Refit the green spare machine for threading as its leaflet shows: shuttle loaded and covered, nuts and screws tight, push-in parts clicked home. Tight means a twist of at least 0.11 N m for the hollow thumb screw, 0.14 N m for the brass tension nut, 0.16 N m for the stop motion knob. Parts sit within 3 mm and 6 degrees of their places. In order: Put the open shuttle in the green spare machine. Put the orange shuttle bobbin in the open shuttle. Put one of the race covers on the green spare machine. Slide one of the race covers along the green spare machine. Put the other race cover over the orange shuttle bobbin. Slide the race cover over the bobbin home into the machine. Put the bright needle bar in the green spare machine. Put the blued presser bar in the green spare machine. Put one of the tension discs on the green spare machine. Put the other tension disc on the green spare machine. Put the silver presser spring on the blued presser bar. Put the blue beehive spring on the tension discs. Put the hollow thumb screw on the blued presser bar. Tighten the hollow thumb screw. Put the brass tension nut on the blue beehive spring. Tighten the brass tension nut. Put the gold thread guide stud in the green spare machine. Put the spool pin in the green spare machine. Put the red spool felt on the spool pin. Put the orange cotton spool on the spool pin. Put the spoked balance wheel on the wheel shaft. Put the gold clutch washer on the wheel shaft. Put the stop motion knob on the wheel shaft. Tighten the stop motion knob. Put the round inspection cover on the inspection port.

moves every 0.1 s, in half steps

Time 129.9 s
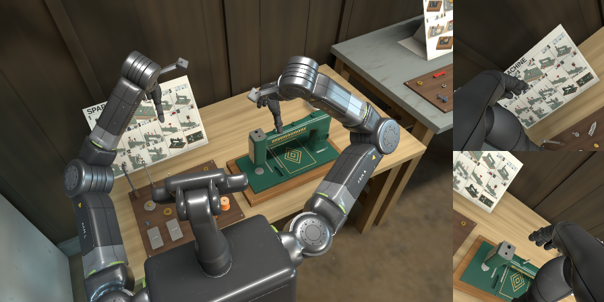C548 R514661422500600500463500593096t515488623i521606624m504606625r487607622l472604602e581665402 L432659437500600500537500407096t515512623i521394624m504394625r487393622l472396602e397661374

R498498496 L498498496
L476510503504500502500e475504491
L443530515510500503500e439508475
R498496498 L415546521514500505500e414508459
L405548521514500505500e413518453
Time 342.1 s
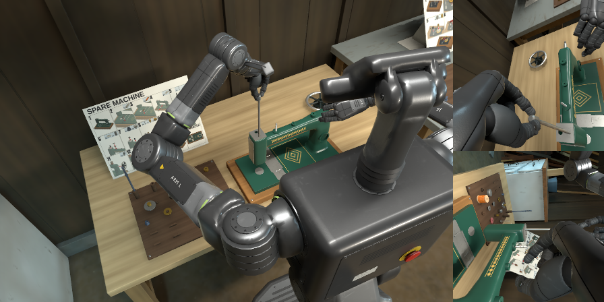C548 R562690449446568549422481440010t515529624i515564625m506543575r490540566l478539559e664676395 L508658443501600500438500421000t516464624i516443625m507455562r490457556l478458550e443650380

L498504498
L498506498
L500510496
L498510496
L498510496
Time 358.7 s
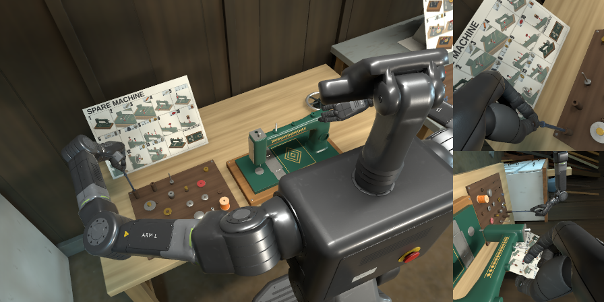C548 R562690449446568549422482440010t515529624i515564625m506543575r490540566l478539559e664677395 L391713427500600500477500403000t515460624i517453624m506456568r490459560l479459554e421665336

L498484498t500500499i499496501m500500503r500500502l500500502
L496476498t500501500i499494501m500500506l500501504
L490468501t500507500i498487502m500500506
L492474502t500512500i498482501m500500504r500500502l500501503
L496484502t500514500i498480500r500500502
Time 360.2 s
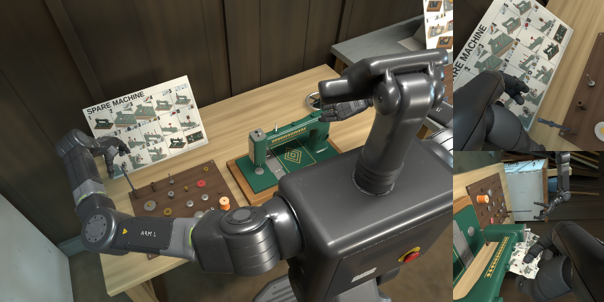C548 R562690449446568549422482440010t515529624i515564625m506543575r490540566l478539559e664677395 L389707427500600500477500403091t515510624i521398625m505408626r490459566l478461559e420662338

Lm502479500
hold
Lt500501500i501499500
Lt500492502i500505502m500502500
Lt500486501i500513501m500509500
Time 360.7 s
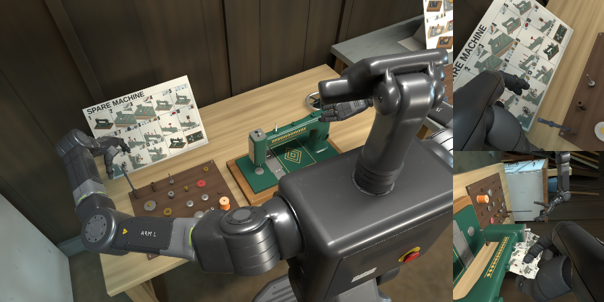C548 R562690449446568549422482440010t515529624i515564625m506543575r490540566l478539559e664677395 L389707427500600500477500403096t515508624i524397625m506396625r490459566l478461559e420662338

Lt500484501i500515501m500512500
Lt500488500i500511500m500512500
Lt500488500i500509500m500512500
Lt500488500i500511500m501512500
Lt500488500i500511500m501512500
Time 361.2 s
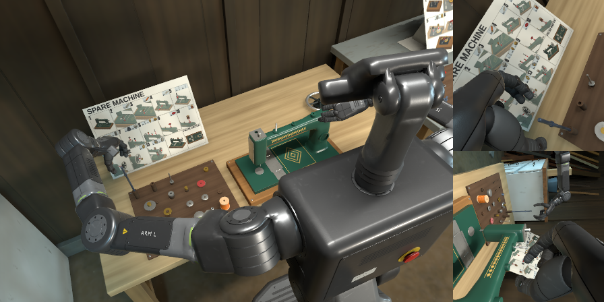C548 R562690449446568549422482440010t515529624i515564625m506543575r490540566l478539559e664677395 L389707427500600500477500403055t515487624i523418626m506415625r490459566l478461559e420662338

Lt500490500i500511500m500512500
Lt500491500i500512500m500512500
Lt500491500i500512500m500512500
Lt500492500i500506500m500505500
Lt500498500i500504500m500505500
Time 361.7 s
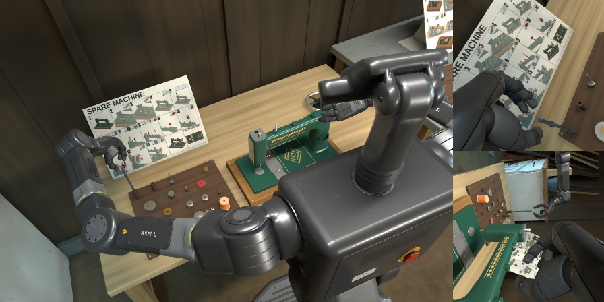C548 R562690449446568549422482440010t515529624i515564625m506543575r490540566l478539559e664677395 L389707427500600500477500403027t515474624i523433626m506431625r490459566l478461559e420662338

Lm500501500
Lt501497499i500504499m500504499
Lt500499500i500501500m500502500
Lt500497500i500502500m500502500
Lt500493499i500503499m500503499r500500498l501500499
Lt500499500i500499500m500500501r500501500l500500501
Lt500501500m500499500
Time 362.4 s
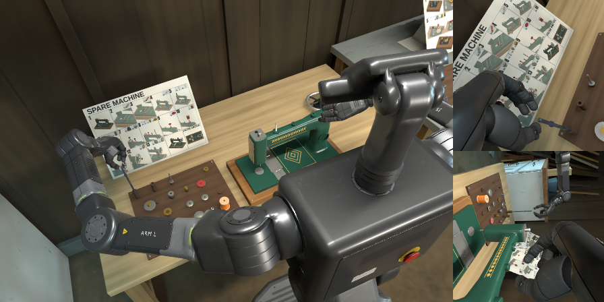C548 R562690449446568549422482440010t515529624i515564625m506543575r490540566l478539559e664677395 L389707427500600500477500403017t515469624i523437625m506436625r490459565l479461559e420662338

Ll500500501
hold
hold
L502504496
L504514494
L502518496
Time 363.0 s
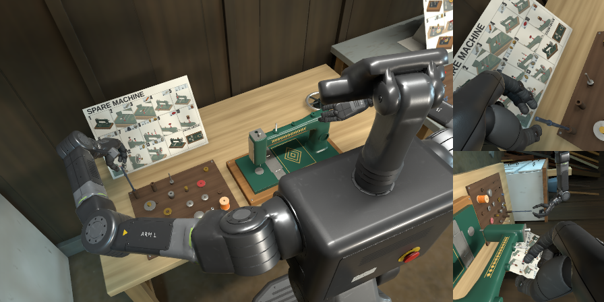C548 R562690449446568549422482440010t515529624i515564625m506543575r490540566l478539559e664677395 L389709426500600500477500403022t515472624i524434626m506434625r490460566l479461560e420663337

L500518498
L500516500
L502516500
L502510500
hold
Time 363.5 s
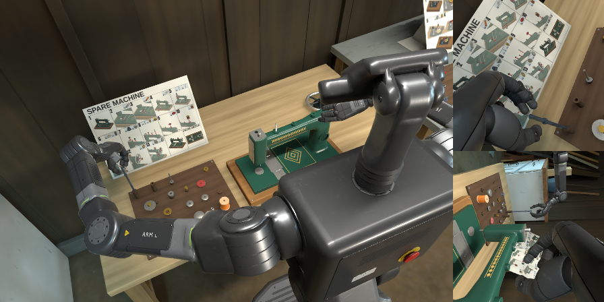C548 R562690449446568549422482440010t515529624i515564625m506543575r490540566l478539559e664677395 L389713427500600500477500403022t515472624i524434626m506434625r490460566l479461560e421665337

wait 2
Lt500496500i500505500m500504500
hold
Lt500496500i500506499m500504500
Lt500497500i500506499m500504500
Lt500497500i500505500m500504500
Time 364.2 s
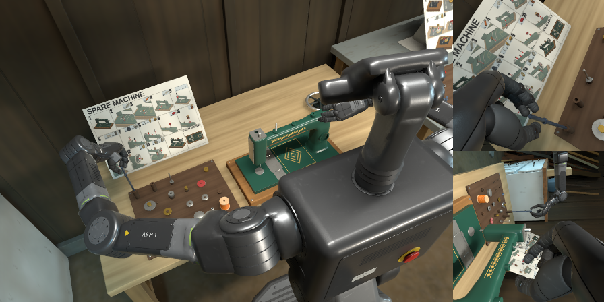C548 R562690449446568549422482440010t515529624i515564625m506543575r490540566l478539559e664677395 L389713427500600500477500403013t515468624i524440625m506438625r490460566l479461560e421665337

Lt500497500m500505500
Lt500497500i500504500m500505500
Lt500497500i500505500m500505500
Lt500497500i500505500m500505500
Lt500496500m500505500
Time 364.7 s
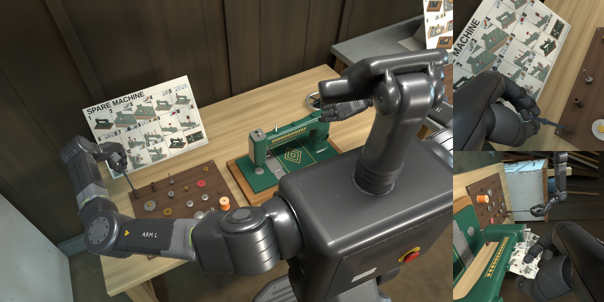C548 R562690449446568549422482440010t515529624i515564625m506543575r490540566l478539559e664677395 L389713427500600500477500403001t515463624i524448626m506446625r490460566l479461560e421665337

Lt500496500
Lt500499499m500501499
Lt500495498i499504499m499502498r500499498l500500498
Lt500493497i499505498m499503498r500500497l501500497
hold
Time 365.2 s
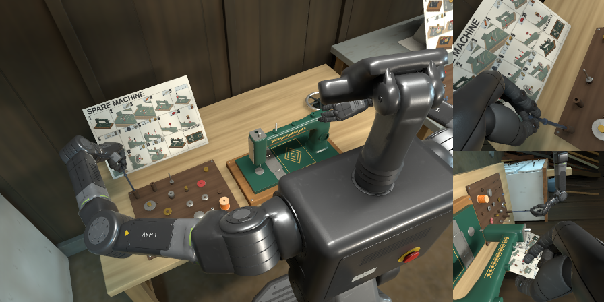C548 R562690449446568549422482440010t515529624i515564625m506543575r490540566l478539559e664677395 L389713427500600500477500403000t515461624i524449626m506448625r490460565l479461559e421665337

Lt501493498r500500497l501499497
Lr500500497
Ll500500498
Lr500500497l500500498
Ll500500498
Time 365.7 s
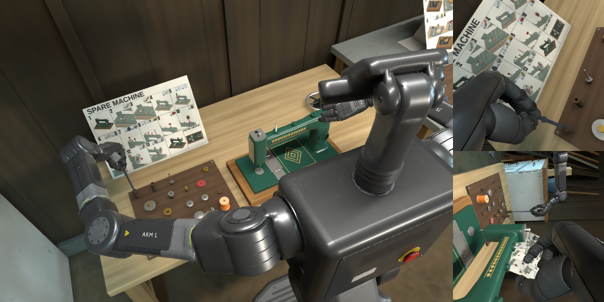C548 R562690449446568549422482440010t515529624i515564625m506543575r490540566l478539559e664677395 L389713426500600500477500403000t516457623i524452624m506450624r490460559l479460554e421665337

Lr500499497l500499498
L502494498l500499498
L502488498
L502484498m500502499r500499499
L502482500l500499499
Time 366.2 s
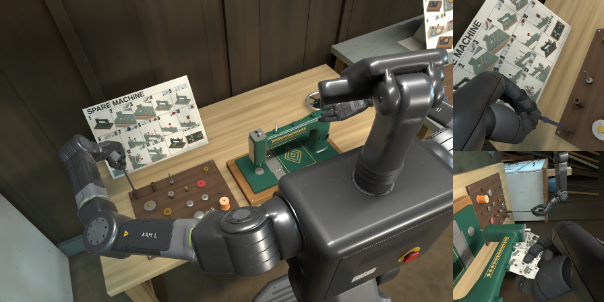C548 R562690449446568549422482440010t515529624i515564625m506543575r490540566l478539559e664677395 L389711426500600500477500403000t515456622i523452624m506450624r490459557l478459552e421664337

L500486500t500501500i499501500m501500500r499498499
Lt500499500m500501500r499499500l500499500
Ll500500501
Lt501497499i500502499m500502499
Lt501496499r500499499l501500500
Lm500502499
Ll500500499
L502492500t500498499i499500500m500501500
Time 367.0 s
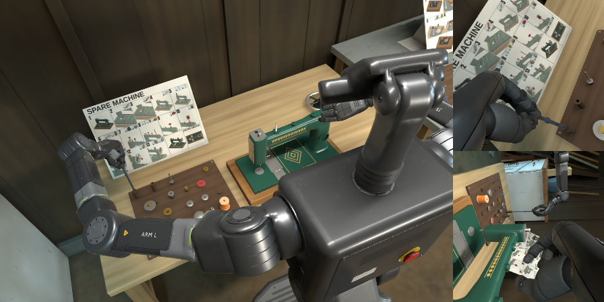C548 R562690449446568549422482440010t515529624i515564625m506543575r490540566l478539559e664677395 L389710426500600500477500403000t516456623i524452624m506450624r490457556l478458551e421664337

L504482502t500504501i500495501m500495501r500501502l500501502
L504478502t500512501i501488501m500488501r500502506l501501504
L502486500t500514502i501487501m500485501l501502505
Li500487500r500501504l500501503
Li500493500m500495500r500500502
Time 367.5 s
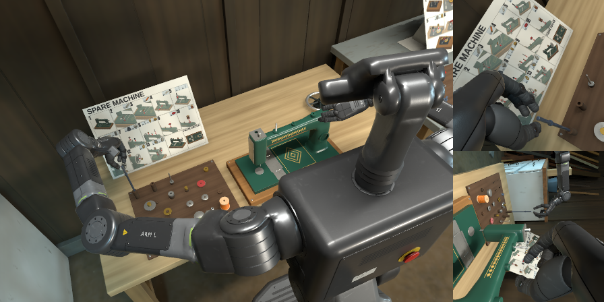C548 R562690449446568549422482440010t515529624i515564625m506543575r490540566l478539559e664677395 L389707427500600500477500403016t515469624i524439625m506436625r490459562l478460556e420663337

Lr500500502l500500502
Lt500502500i500498501
Lt499509501i499489502m499506496
Lt499523502i498475502m499518479r500501501l501501501
Lt500531500i495467499m500521462r500500502
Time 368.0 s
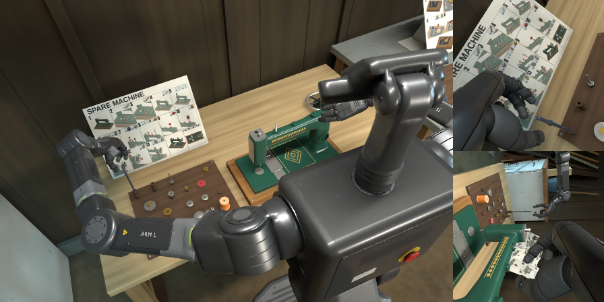C548 R562690449446568549422482440010t515529624i515564625m506543575r490540566l478539559e664677395 L389708427500600500477500403036t514485627i523418628m506449612r490460564l479461558e420663337

Lt501530498i496470497m500513458r500500502l500500501
Lt500522496i496483496m500504475l500500501
Lt500512497i495493497m501500487
Li496498499
Lm501500496
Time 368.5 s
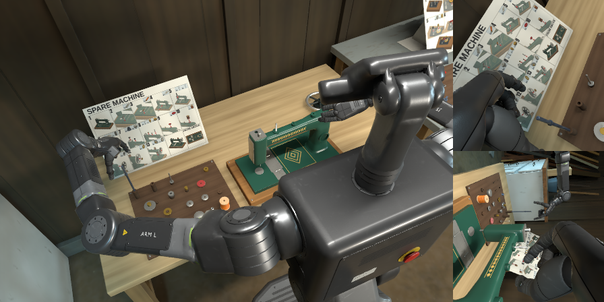C548 R562690449446568549422482440010t515529624i515564625m506543575r490540566l478539559e664677395 L389708427500600500477500403071t515512623i515394623m506457575r490459566l479461559e420663337

hold
Lt500490502i500512502
Lt500485502i500517502
Lt500484501i500516501
Lt500489500i500512500
Lt500490500i500512500
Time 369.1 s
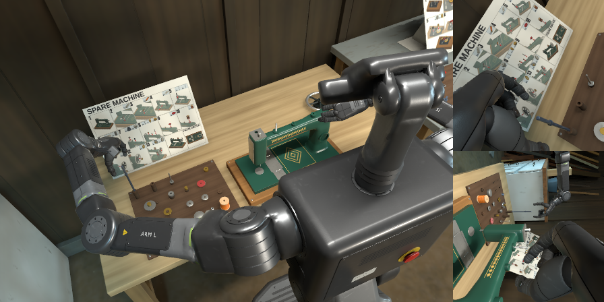C548 R562690449446568549422482440010t515529624i515564625m506543575r490540566l478539559e664677395 L389708427500600500477500403047t515497625i515412625m506457574r490459566l479461559e420663337

Lt500488500i500513500
Lt500487500i500512500
Lt500490500i500512500
Lt500491500i500512500
Lt500491500i500507500
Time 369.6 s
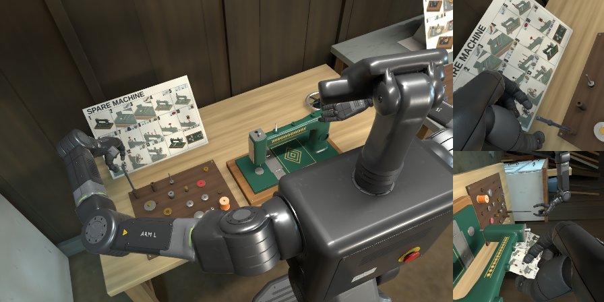C548 R562690449446568549422482440010t515529624i515564625m506543575r490540566l478539559e664677395 L389708427500600500477500403020t515480625i515432626m506457574r490459566l479461559e420663337

Lt500490500i500506500
Lt500496499i500506499
Lt500499500i500501500
Lt500497500i500501500
Lt501490498i502508498m500500499r500500499l500500499
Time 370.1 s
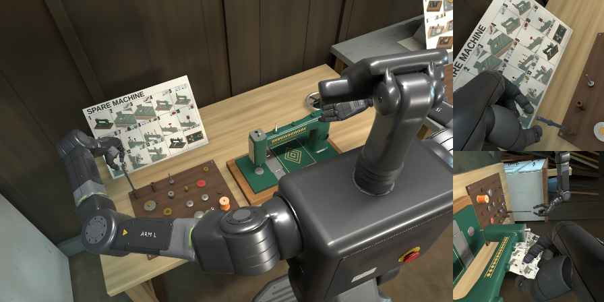C548 R562690449446568549422482440010t515529624i515564625m506543575r490540566l478539559e664677395 L389708427500600500477500403010t515473624i515438625m506457574r490459566l479461559e420663337

Lt500499500i499500500m500499500r500501500l500500501
Lt500499500i500498500
Li499495501m500500501r500500501l500500501
hold
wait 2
L502502504
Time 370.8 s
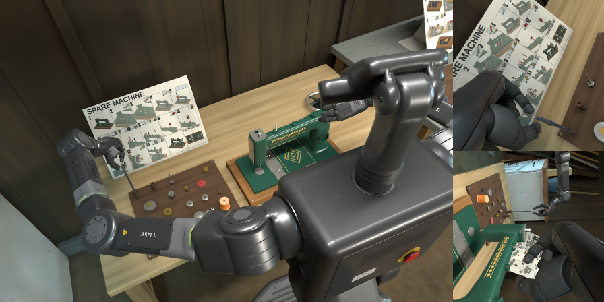C548 R562690449446568549422482440010t515529624i515564625m506543575r490540566l478539559e664677395 L389708427500600500477500403006t515468624i516438625m507457575r490460566l478461560e420663337

L504508506
L504514506
L502516502
L502518500
L502518498
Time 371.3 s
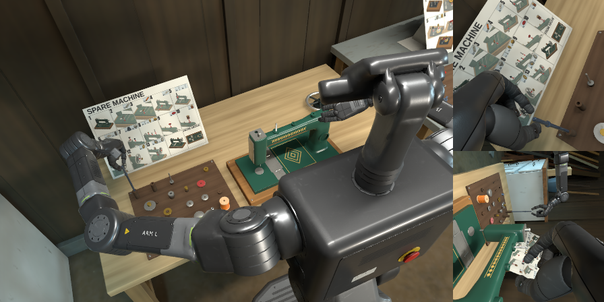C548 R562690449446568549422482440010t515529624i515564625m506543575r490540566l478539559e664677395 L390711428500600500477500403006t515468624i516438625m507457575r490460566l478461560e421664338

hold
L500502498
hold
hold
hold
L500502502
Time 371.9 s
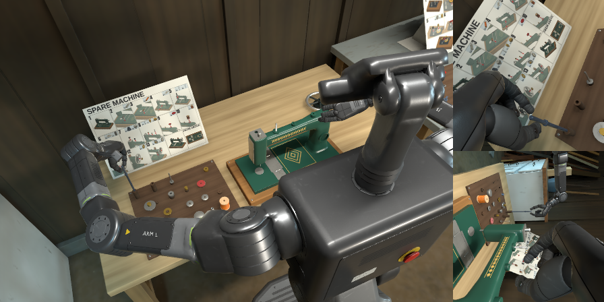C548 R562690449446568549422482440010t515529624i515564625m506543575r490540566l478539559e664677395 L390713428500600500477500403006t515468624i516438625m507457575r490460566l478461560e421665338

L498506504
L498504504
hold
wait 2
Lt500495500i500504500
L500498498
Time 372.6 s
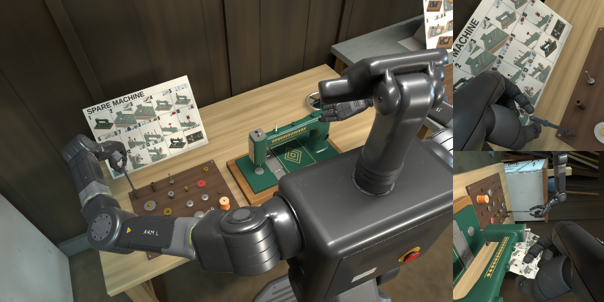C548 R562690449446568549422482440010t515529624i515564625m506543575r490540566l478539559e664677395 L389714429500600500477500403006t515468624i516438625m507457575r490460566l478461560e422665340

Li501504500
Lt500496500i501505500
Lt500498500
Lt499501500i500505500
L502498500t500498499i500501499
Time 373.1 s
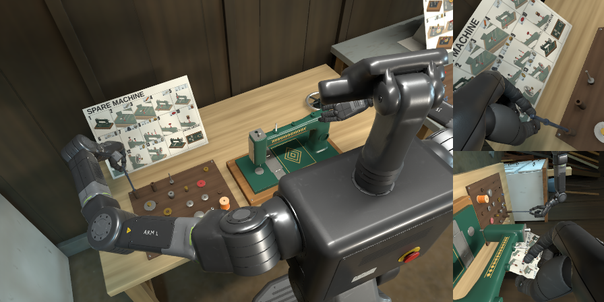C548 R562690449446568549422482440010t515529624i515564625m506543575r490540566l478539559e664677395 L389714428500600500477500403000t515464625i516445626m507457575r490460566l478461560e422665340

Lt500493498i500505498m500500498r500500498l501500498
Lt501493498i501502499m500500497r500500497l501500497
Lm500500497
Lt500496499i500503499m500500497r500500497l500500498
Lm500500497l500499498
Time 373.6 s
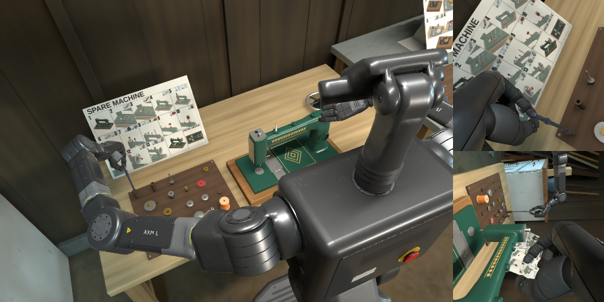C548 R562690449446568549422482440010t515529624i515564625m506543575r490540566l478539559e664677395 L389714428500600500477500403000t515461624i517446625m507457571r490460563l479461557e422665340

Lr500499498
Lm500500498
Lr500499499l500500499
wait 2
L502492498
L504488498
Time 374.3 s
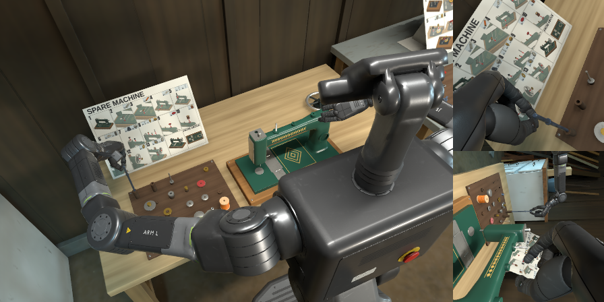C548 R562690449446568549422482440010t515529624i515564625m506543575r490540566l478539559e664677395 L389714428500600500477500403000t514460624i517447625m507456568r490459561l479460555e422665340

L504484498
L504484498i500501500
L502488498
L502494498
Li500502500
Lt501497499i500503499r500500499
Lt501498501i500502501m500500506r500501505l500501505
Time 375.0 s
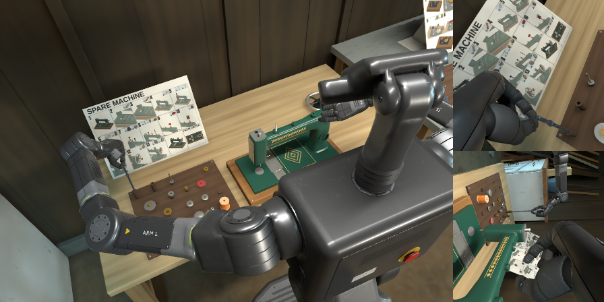C548 R562690449446568549422482440010t515529624i515564625m506543575r490540566l478539559e664677395 L390712428500600500477500403000t514460623i517448625m507456568r490459561l479460555e421665339

hold
Lt501497501
Lt501497499i500503499m500500501r500500501l501500500
Lt502495498i501505498m500500497r500500497l501500498
Lt502496498r500500498
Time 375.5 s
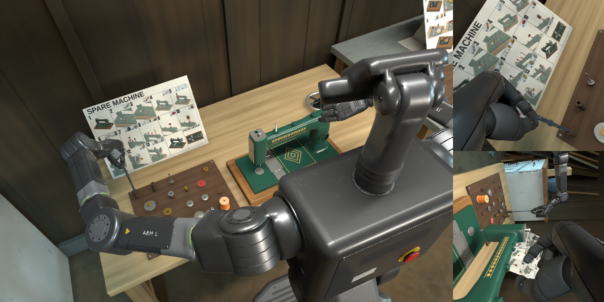C548 R562690449446568549422482440010t515529624i515564625m506543575r490540566l478539559e664677395 L390712428500600500477500403000t514458625i517449625m507457574r490460566l479461559e421665339

Lt501501499i500499499m500500499
Lt501507500i499492500m500500502r500500502l500500501
Lt501510501i499489501m500500503
Lt501509501r500500502
Ll500500501
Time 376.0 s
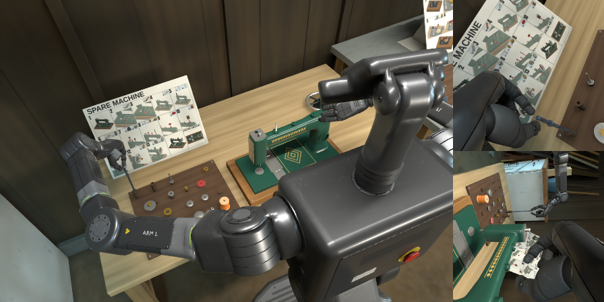C548 R562690449446568549422482440010t515529624i515564625m506543575r490540566l478539559e664677395 L390712428500600500477500403001t515465624i516441625m507457574r490460565l479461559e421665339

Li499498500
hold
L502498498
L508502496
L512506495
L508512496
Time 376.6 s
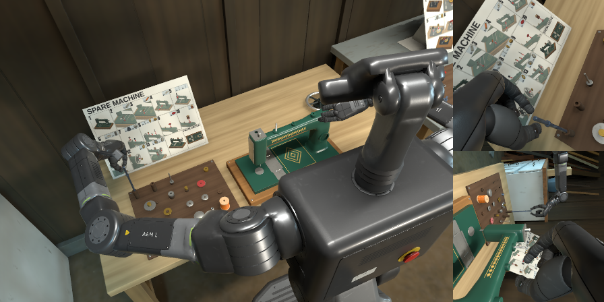C548 R562690449446568549422482440010t515529624i515564625m506543575r490540566l478539559e664677395 L390712428500600500477500403006t515469625i515438625m507457574r490460566l479461560e421665338

L502512498
L500508500
hold
hold
hold
Lt500495500i501504500
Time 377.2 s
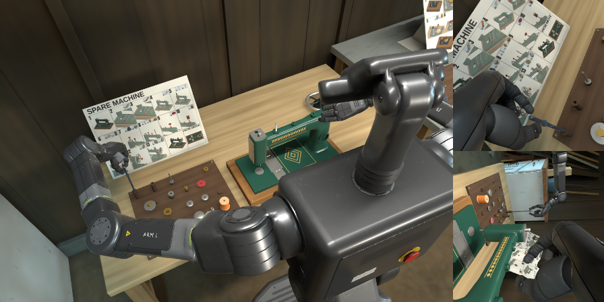C548 R562690449446568549422482440010t515529624i515564625m506543575r490540566l478539559e664677395 L391715428500600500477500403006t515469625i515438625m507457574r490460566l479461560e422666338

Lt500494500i501505500
Lt500494500i501505500
Lt499494500i500505500
Lt500498500i500505500
Lt500498499i500503499
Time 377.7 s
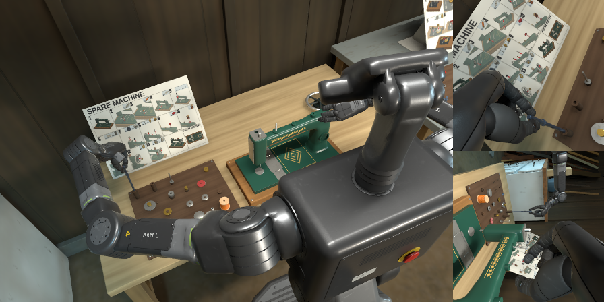C548 R562690449446568549422482440010t515529624i515564625m506543575r490540566l478539559e664677395 L391715428500600500477500403000t515463625i516443626m507457574r490460566l479461560e422666338

Lt501494498i501506498m500500499r500500499l500500499
Lt501489496i501509496m500500497r500500497l500500498
Lt501486496i502511496l501500497
Lt501487496m500500497r500500497
Li502511496m500500497r500500497l501499497
Lt502488496m500500497r500500497
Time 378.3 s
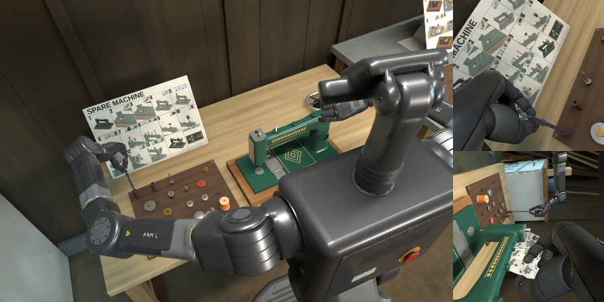C548 R562690449446568549422482440010t515529624i515564625m506543575r490540566l478539559e664677395 L391715428500600500477500403000t515461625i516445626m507456570r490460562l479461556e422666338

Lt502489496m500500497r500500497l500500498
Lt501492498i501507498m500500497r500500497l500500498
Lt501495498i501505498m500500497r500499498
Lm500499498l500499499
Lr499498500
L502496498
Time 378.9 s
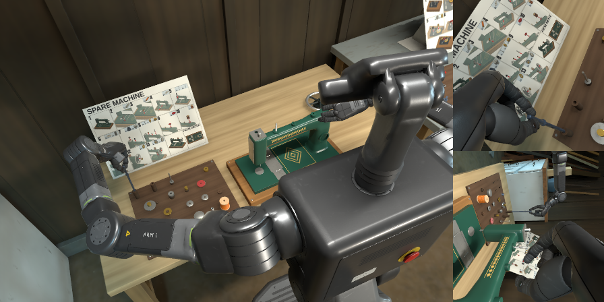C548 R562690449446568549422482440010t515529624i515564625m506543575r490540566l478539559e664677395 L391715428500600500477500403000t515462624i517444625m507456566r490459558l479460553e422666338

L502490498
L500486498m500501501l500500501
L500484500
L500486498
L500486498
